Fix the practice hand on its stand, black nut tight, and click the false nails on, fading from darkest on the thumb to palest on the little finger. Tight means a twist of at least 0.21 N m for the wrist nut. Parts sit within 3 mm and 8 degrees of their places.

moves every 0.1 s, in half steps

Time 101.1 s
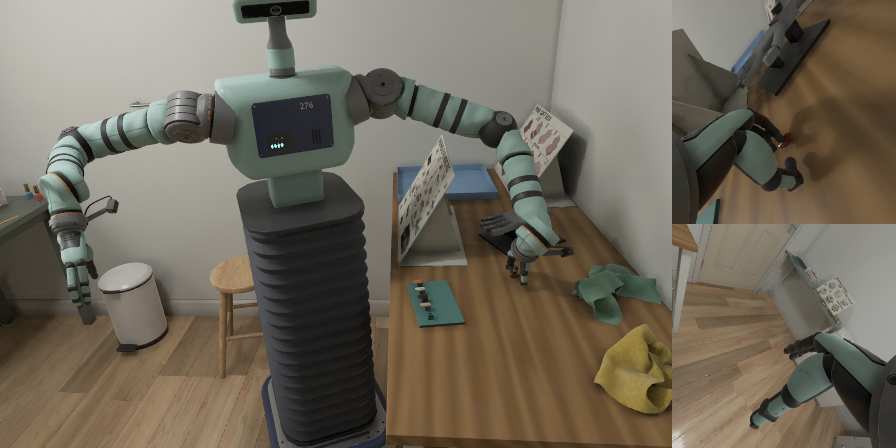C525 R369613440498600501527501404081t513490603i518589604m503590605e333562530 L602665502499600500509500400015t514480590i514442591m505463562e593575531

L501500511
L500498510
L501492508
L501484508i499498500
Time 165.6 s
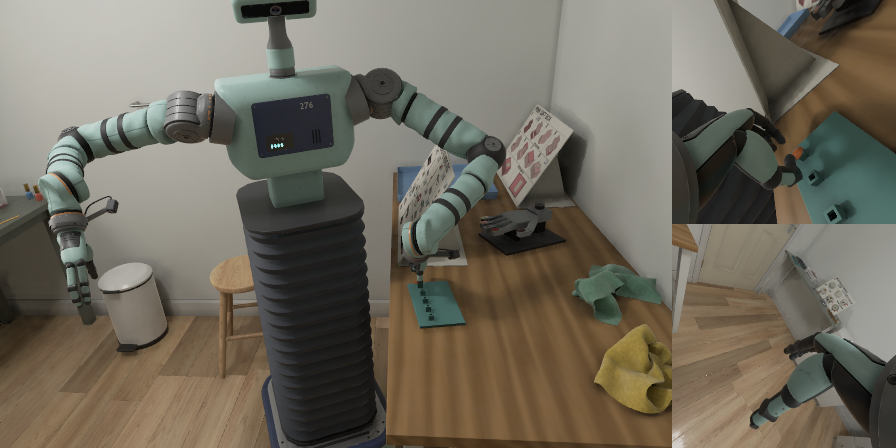C525 R369613440498600501527501404081t513490603i518589604m503590605e333562530 L539657501499600506503506400010t515477591i514444592m506463562e584586519

L502516501
L502518501
L500518503
L500510503
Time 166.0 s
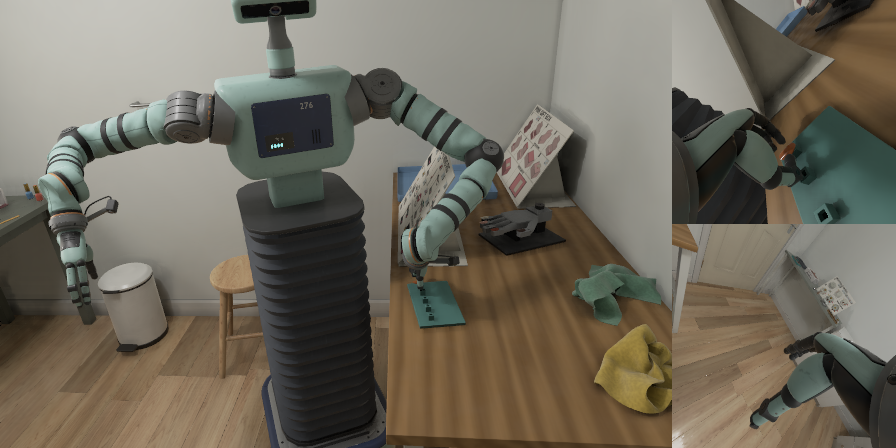C525 R369613440498600501527501404081t513490603i518589604m503590605e333562530 L539662501499600506502506400010t515477591i514444592m506463562e582589519

hold
hold
Lt500497500i501505500
hold
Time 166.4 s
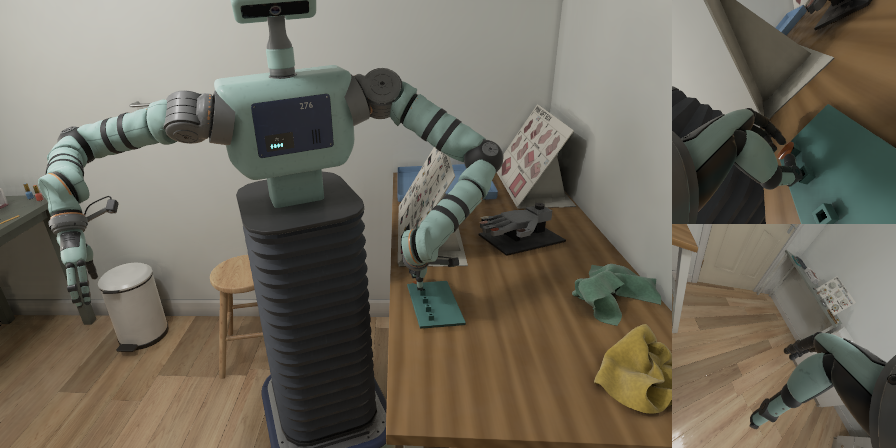C525 R369613440498600501527501404081t513490603i518589604m503590605e333562530 L539662501499600506502506400008t515475591i515447592m506463562e582589519

Li500505500
Lt500497500i500505500
Li500505500
Lt500501500i500501500
Lt500500498i500502498m500500499
Lt500498498i501504497m500500497
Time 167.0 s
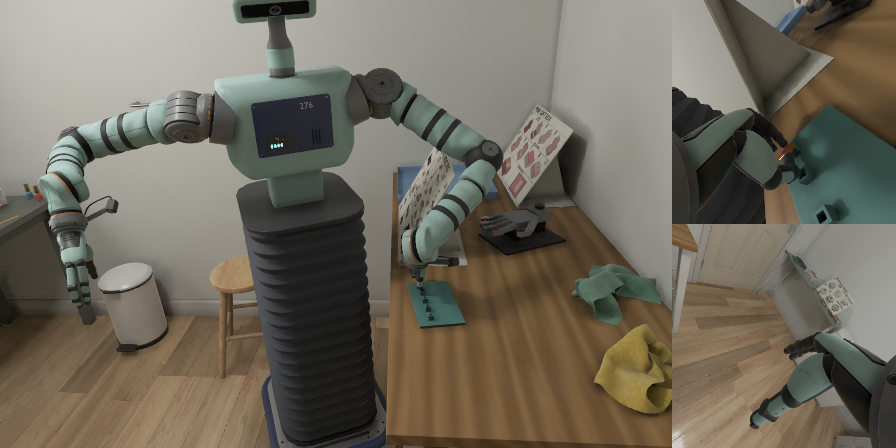C525 R369613440498600501527501404081t513490603i518589604m503590605e333562530 L539662501499600506502506400004t515474591i515451592m506463562e582589519

hold
Lt501496499i501504499m500500497
Lm500500497
hold
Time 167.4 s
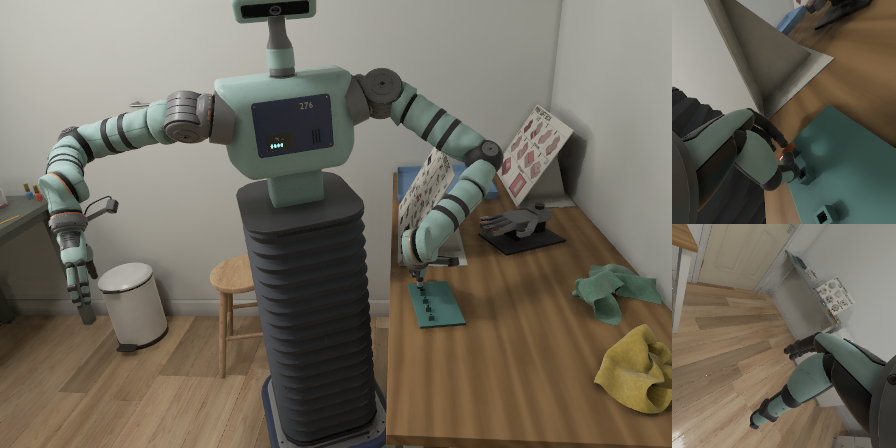C525 R369613440498600501527501404081t513490603i518589604m503590605e333562530 L539662501499600506502506400003t515473590i516452591m506463558e582589519

Lt500497499m500500497
hold
hold
L502496501
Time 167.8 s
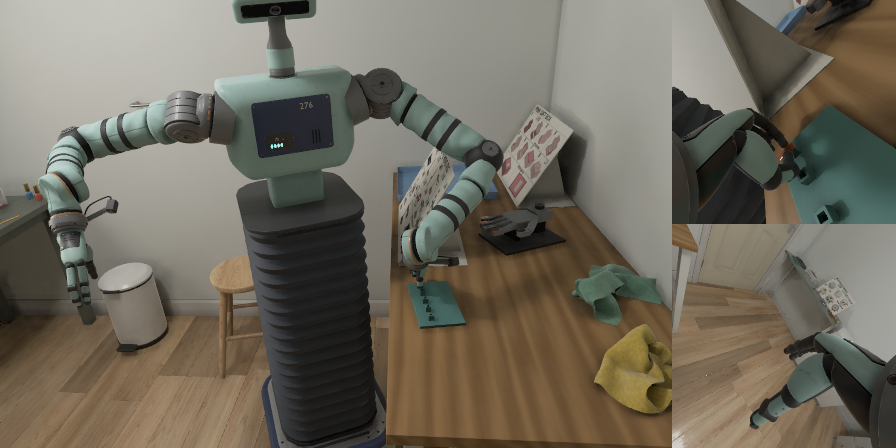C525 R369613440498600501527501404081t513490603i518589604m503590605e333562530 L539662501499600506502506400002t515472590i516452592m506463555e582589519

L502490501
L502478501t500497499i500505498m500500499
L506468502
L525458504
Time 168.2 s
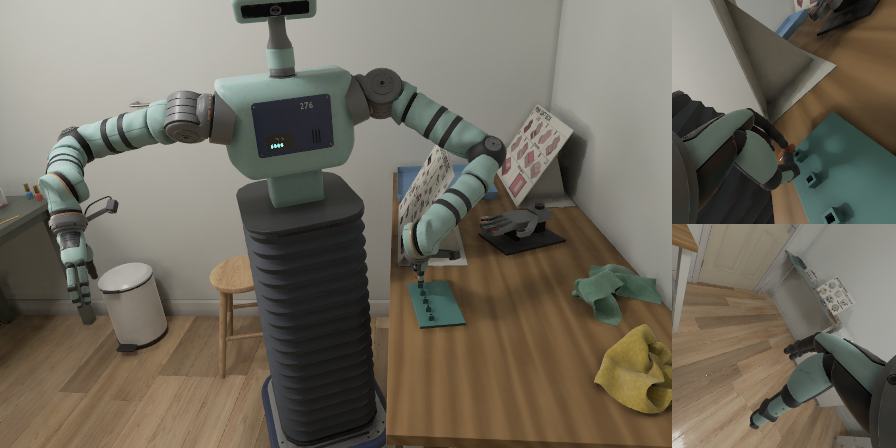C525 R369613440498600501527501404081t513490603i518589604m503590605e333562530 L540657501499600506502506400002t515473590i515453592m506463555e584586519

L546450506500498500500
L566456506499496502500
L584468507497494500500
L596480506498494499500
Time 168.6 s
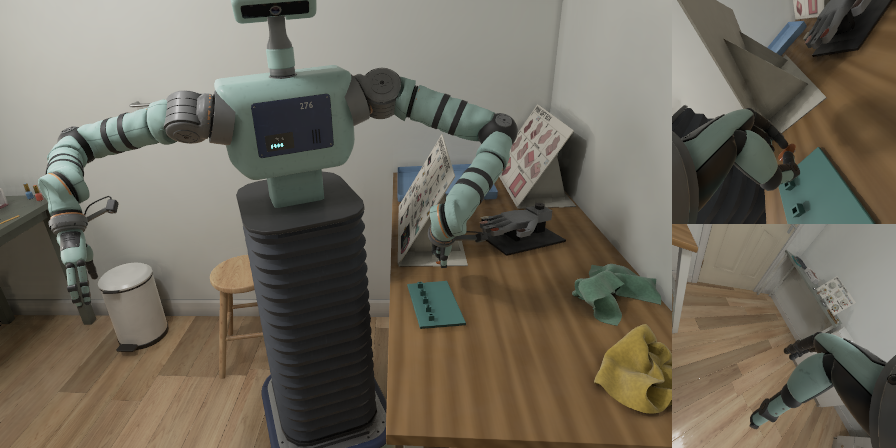C525 R369613440498600501527501404081t513490603i518589604m503590605e333562530 L556648502498600504506504400002t515473590i515453592m506463554e592575526

L605486505498494499500
L609488506496492499500
L611488510496492499500
L617486525496492499500
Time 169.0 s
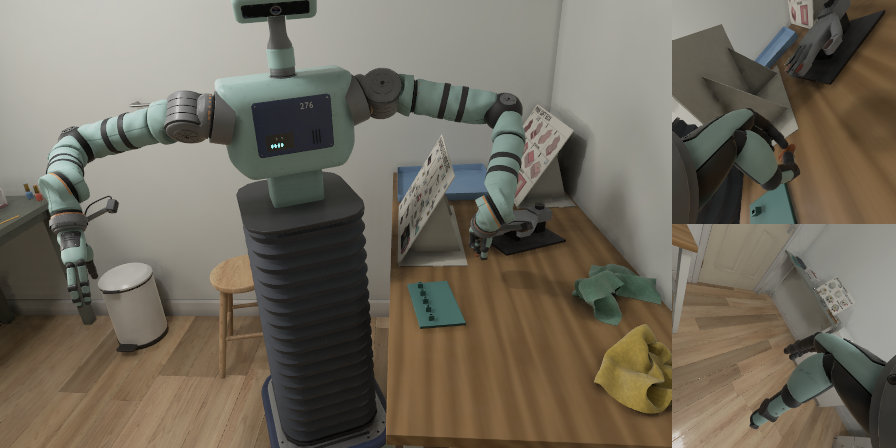C525 R369613440498600501527501404081t513490603i518589604m503590605e333562530 L581646504498600501512502401001t515473590i516454592m506463554e597565535

L620484545494490498500
L607484583494488498500
L585484616494488498500
L542480629495488496500
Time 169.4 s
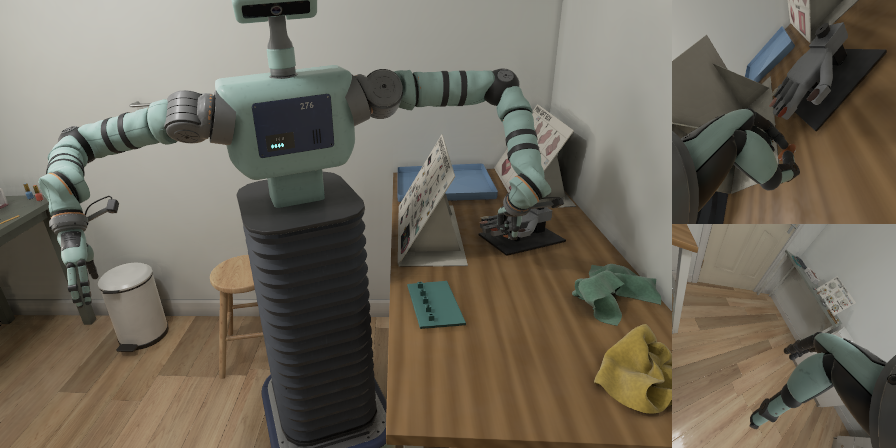C525 R369613440498600501527501404081t513490603i518589604m503590605e333562530 L602643524499600497521497402000t515472590i516455591m506463554e600553551

L503480624497490498500t501496499i501503499
L482490602497492500500
L474502579497494500500
L479514557500496500500t500496499i500504499
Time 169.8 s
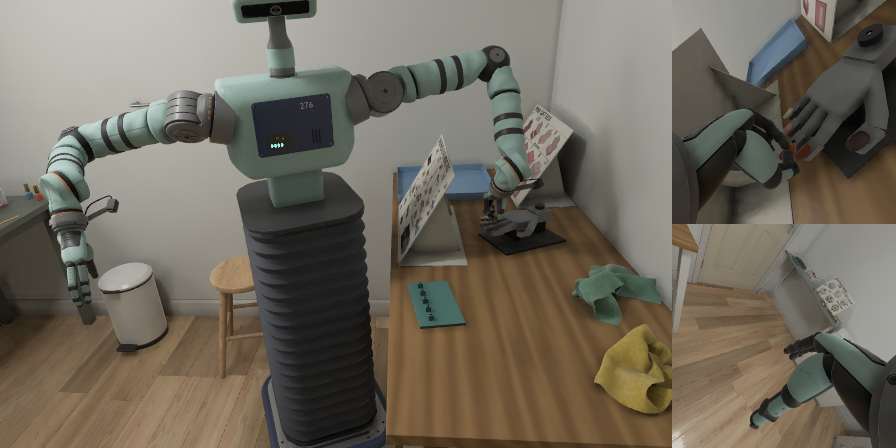C525 R369613440498600501527501404081t513490603i518589604m503590605e333562530 L598643545500600494526494404000t515471590i516455591m506463554e598540564

L485522542
L490522530
L494518521
L496510512
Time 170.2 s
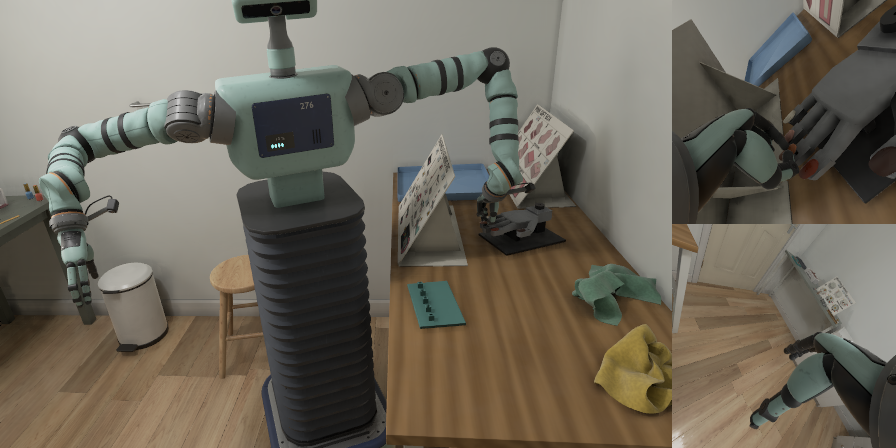C525 R369613440498600501527501404081t513490603i518589604m503590605e333562530 L596648551500600495526495404000t515471591i516456592m506463554e598541565

hold
hold
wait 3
L501496498
L500496497
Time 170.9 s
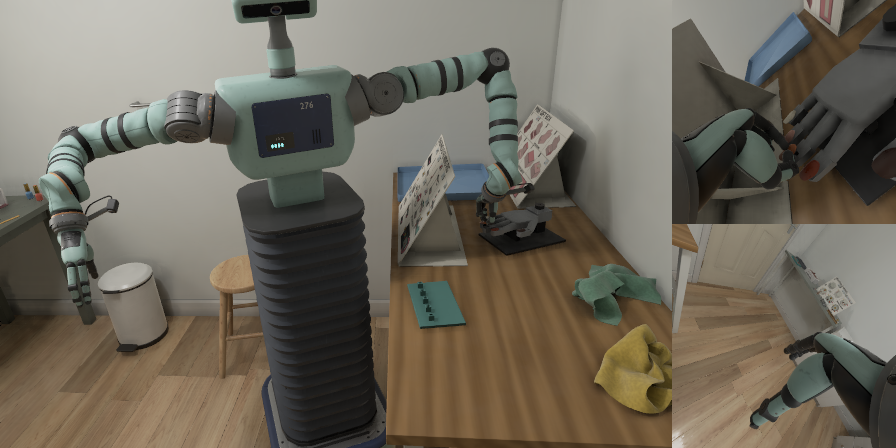C525 R369613440498600501527501404081t513490603i518589604m503590605e333562530 L596648551500600495526495404000t515471591i516456592m506463554e598541565

L498498499
hold
hold
L500500500500488500500
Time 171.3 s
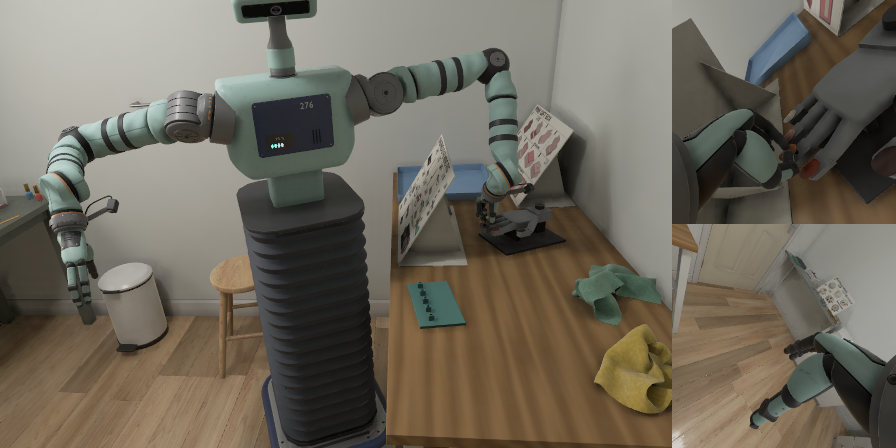C525 R369613440498600501527501404081t513490603i518589604m503590605e333562530 L596648551500600495528495404000t515471591i516456592m506463554e598542565

L500502500500480500500
hold
L500498500500496500500
hold
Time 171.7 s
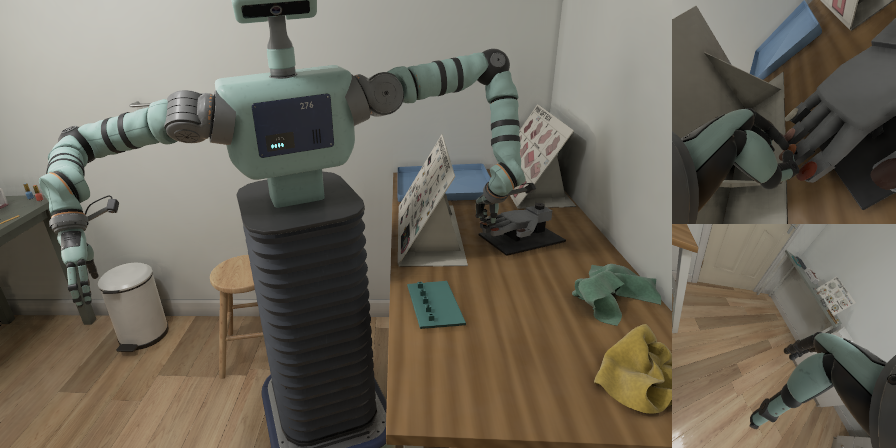C525 R369613440498600501527501404081t513490603i518589604m503590605e333562530 L596648551500600495536495407000t515471591i516456592m506463554e598542565

hold
L498498499
hold
L498500499
L498502499
L500504500
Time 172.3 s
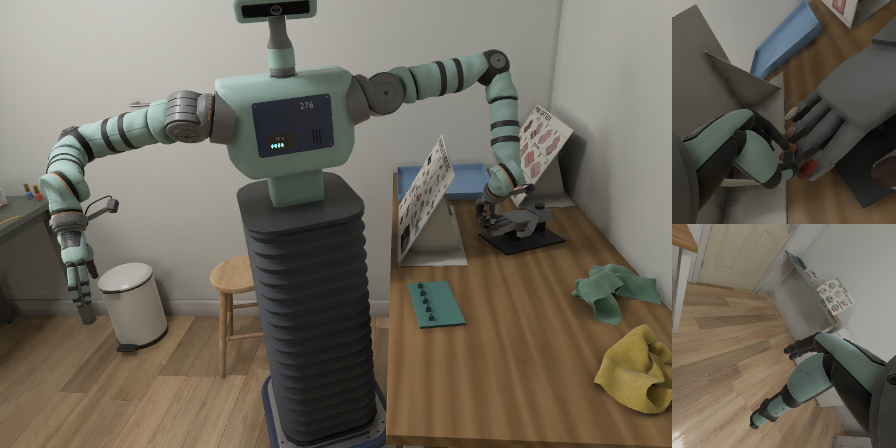C525 R369613440498600501527501404081t513490603i518589604m503590605e333562530 L596649551501600495535495407000t515471591i516456592m506463554e598543565

L500506500
L498508499
L500508500
L500508500
